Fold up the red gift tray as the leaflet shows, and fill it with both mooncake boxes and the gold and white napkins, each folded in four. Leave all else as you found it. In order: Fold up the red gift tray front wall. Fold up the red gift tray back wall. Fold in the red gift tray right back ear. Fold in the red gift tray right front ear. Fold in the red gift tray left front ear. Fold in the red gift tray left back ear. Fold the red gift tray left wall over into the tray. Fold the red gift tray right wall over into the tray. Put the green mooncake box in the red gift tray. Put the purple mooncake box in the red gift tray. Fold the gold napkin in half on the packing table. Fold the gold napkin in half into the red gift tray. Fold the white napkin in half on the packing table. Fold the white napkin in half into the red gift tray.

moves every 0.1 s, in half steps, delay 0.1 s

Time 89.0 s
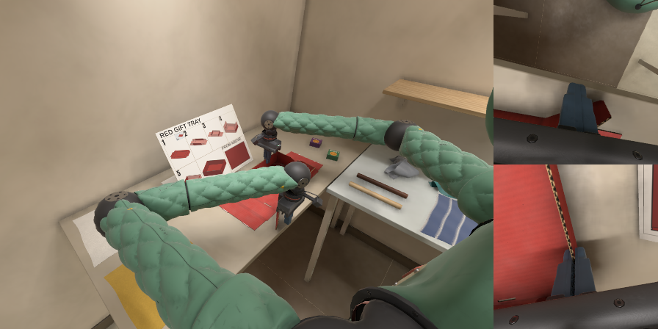C536 R530672491501600500423501564002e648606446 L541676402500600500435500424000e428617349

L447498508
L449496514
L452496526
L455496534
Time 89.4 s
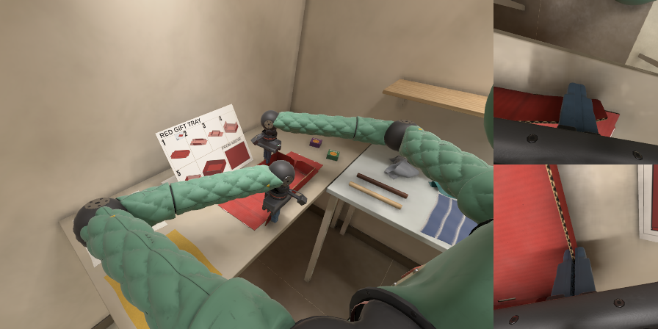C536 R530672491501600500424500564002e648606446 L530677404500600500435500424000e422615342

L462498545
L470498552
L481498559
L493496562
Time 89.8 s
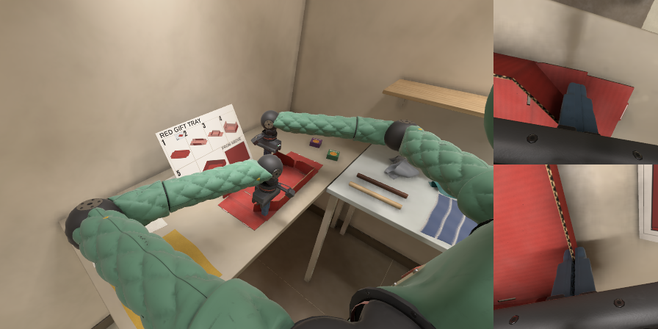C536 R530672491501600500424500564002e648606446 L522677413500600500435500424000e420614340

L509496561
L521496558
L534498553
L544498546
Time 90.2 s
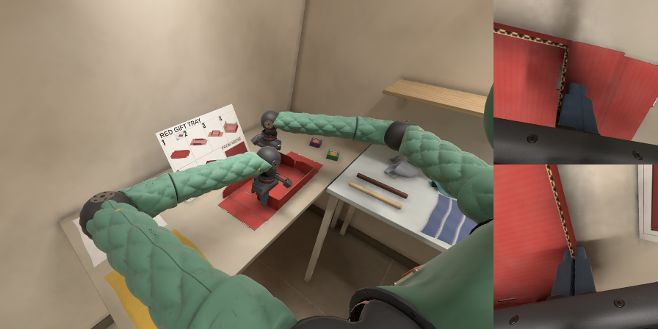C536 R530672491501600500424501564002e648606446 L523677426500600500435500424000e425614347

L552498532
L554498521
L549498510
L544498502
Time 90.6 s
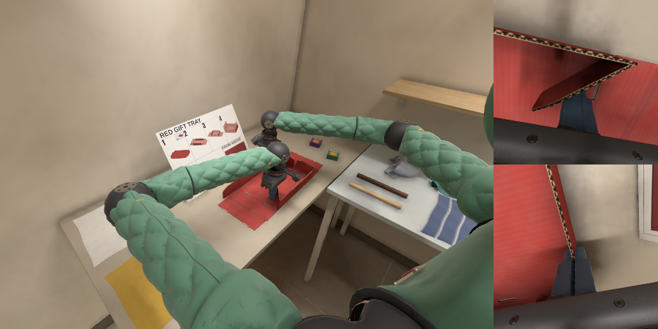C536 R530672491501600500424501564002e648606446 L533677434500600500435499424000e434614356

L537496495
L529496492
L519496494
hold
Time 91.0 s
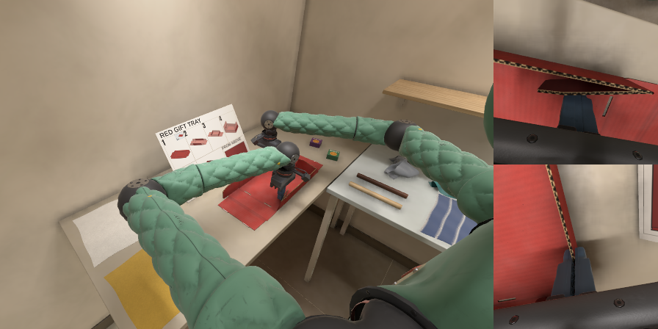C536 R530672491501600500423500564002e648606446 L541677434499600500435500424000e439615360

hold
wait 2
L496498498
L480498500
L462496503
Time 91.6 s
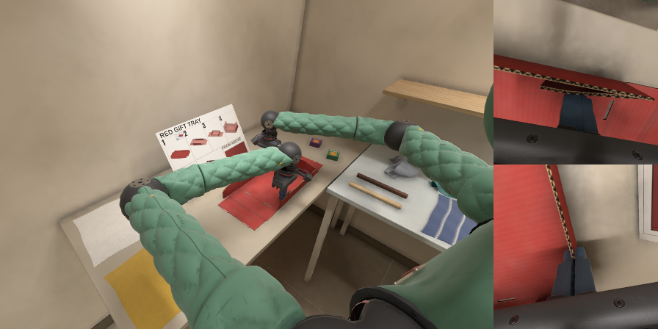C536 R530672491501600500423500564002e648606446 L542677434500600500435500424000e439615361

L448490498
L443484489
L442472479
L450462472
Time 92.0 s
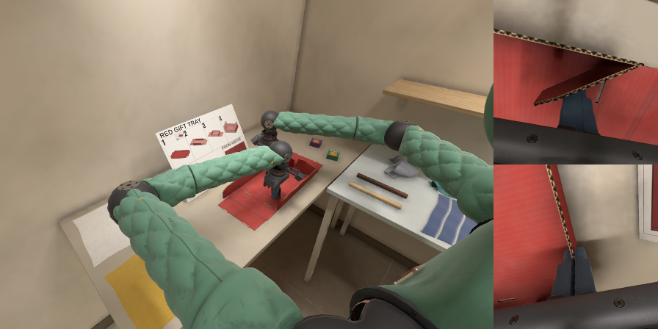C536 R530672491501600500423500564002e648606446 L532675433500600500435500424000e433614356

L461448467
L465440467e466468471
L454450476
L439466489
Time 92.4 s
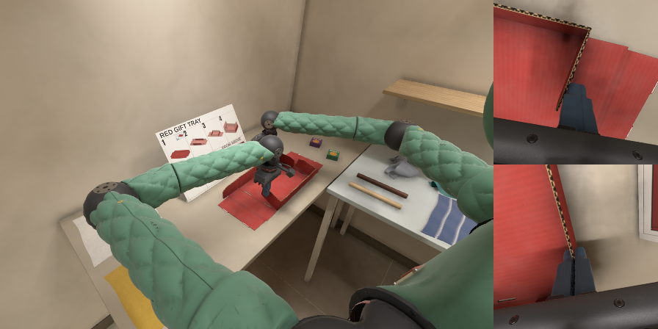C536 R530672491500600500423500564002e648606446 L523666427500600500435500424000e425608348

L428476500
L425480510
L428486522
L433494535
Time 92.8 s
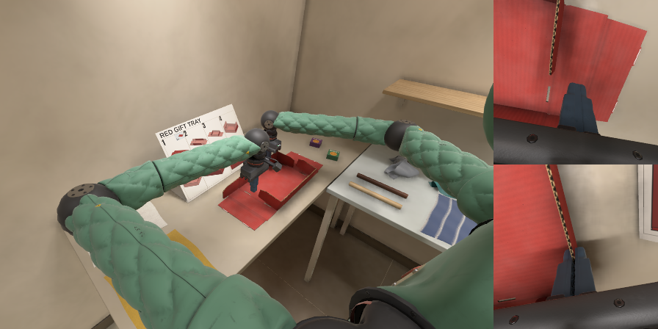C536 R530672491501600500423500564002e648606446 L510661427500600500435500424000e418604341

L438498543
L438498547
L438498547
L438498545
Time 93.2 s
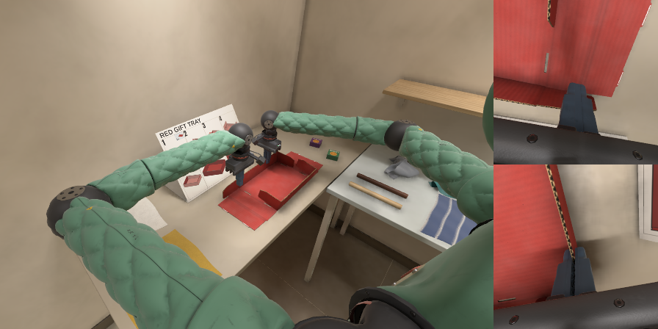C536 R530672491501600500424501564002e648606446 L496660436500600500435500424000e416603338

L438498545
L442500543
L464510527
L485524509
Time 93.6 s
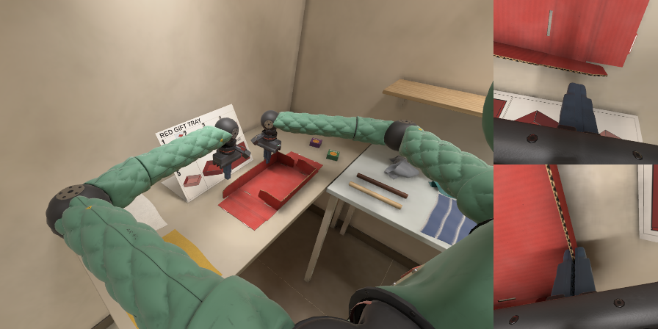C536 R530672491501600500424501564002e648606446 L484661446500600500435500424000e416602338

L498542498
L500556496
L503558492
L503550490
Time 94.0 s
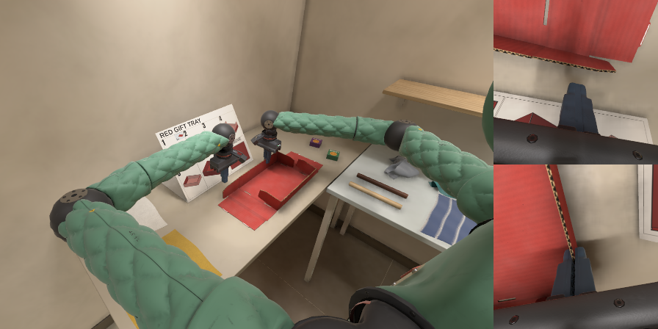C536 R530672491501600500424500564002e648606446 L482669447500600500435500424000e417606338

L503528492
L502512494
hold
hold
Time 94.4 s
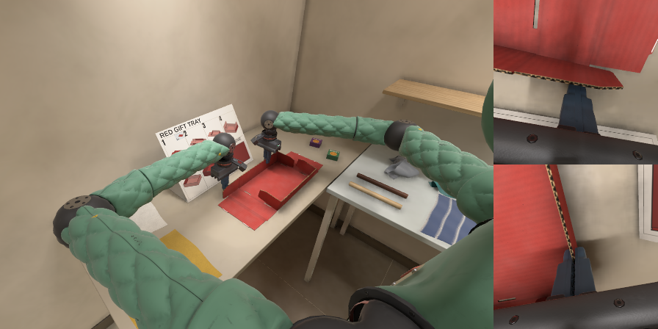C536 R530672491501600500423501564002e648606446 L482676446500600500435500424000e417610338

L509498483
L521500468
L535500461
L545498464
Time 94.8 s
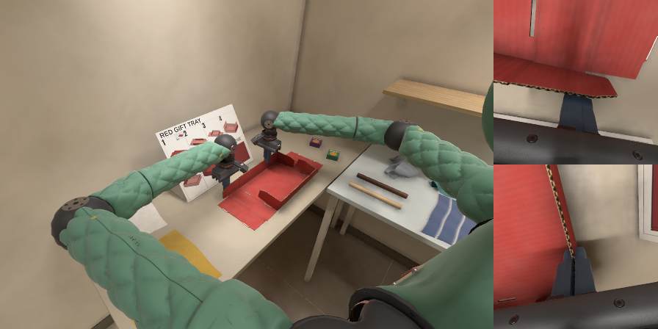C536 R530672491501600500423501564002e648606446 L484677443500600500435500424000e416610336

L555498470e511502515
L558498479e518506524
L559496493e525510532
L562496503
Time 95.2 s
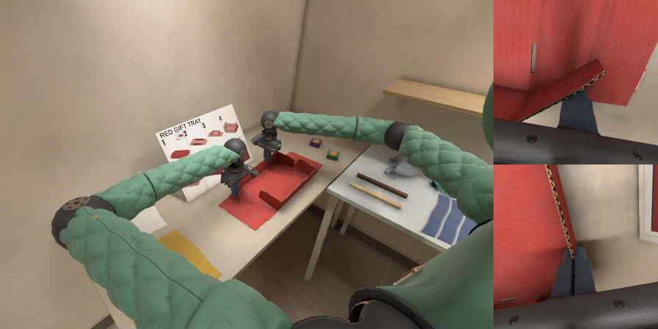C536 R530672490501600500423501564002e648606446 L494677437499600500435500424000e417610338

L559496517
L556498527
L551498540
L542496550
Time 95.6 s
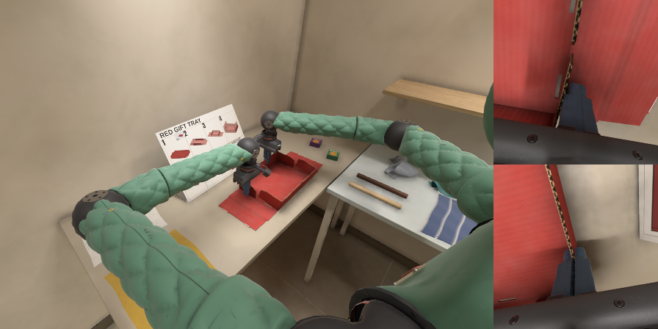C536 R530672491501600500423501564002e648606446 L506677440500600500435500424000e423611345

L528496554
L514496553
L502496550
L494496544
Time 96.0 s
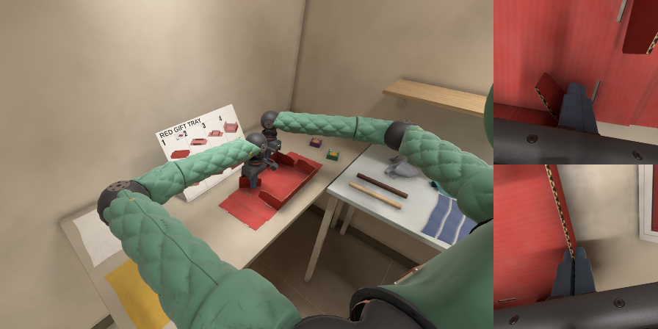C536 R530672491501600500423501564002e648606446 L512677451500600500435499424000e432611354

L489498533
L488498525
L493496513
hold
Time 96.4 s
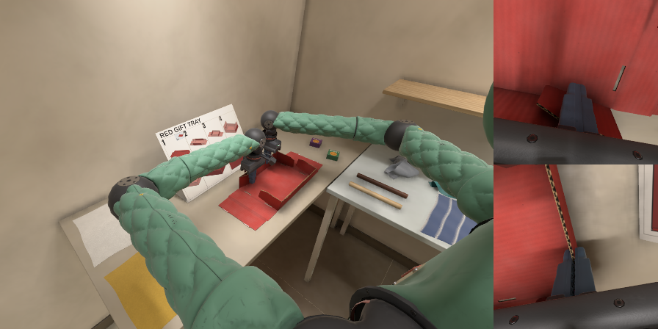C536 R530672491501600500423501564002e648606446 L511677459500600500435500424000e435611358

L498496498
L498498498
L500498496
L506498480
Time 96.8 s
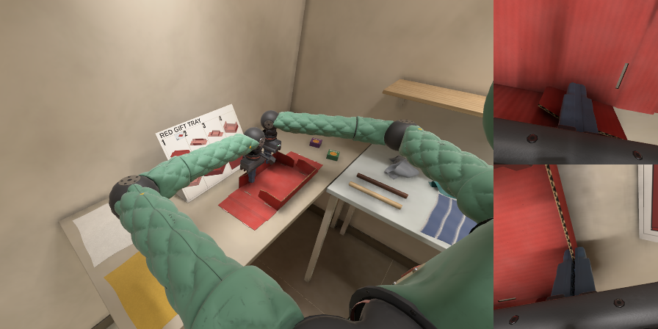C536 R530672491501600500423500564002e648606446 L511676460500600500435500424000e435611358

L509496463
L508492447
L501484440
L491474439
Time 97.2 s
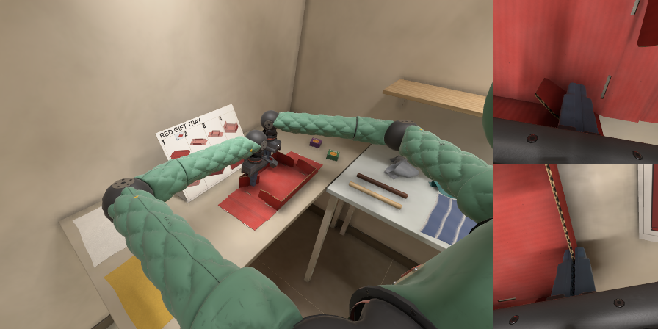C536 R530672491501600500423500564002e648606446 L512676452499600500435500424000e433611356

L481462444
L476448454
L479440462
L503442464
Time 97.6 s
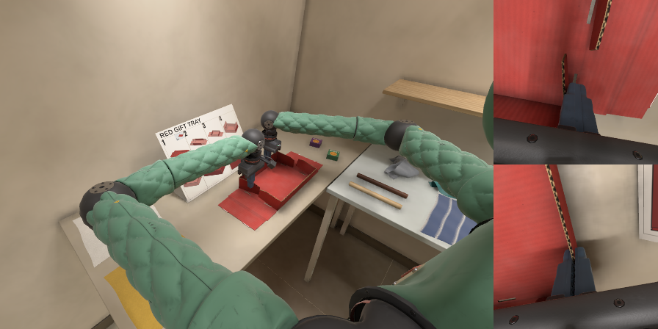C536 R530672491501600500423500564002e648606446 L509668442500600501435500424000e425608348

L529452460
L558468457
L568486457
L565498461
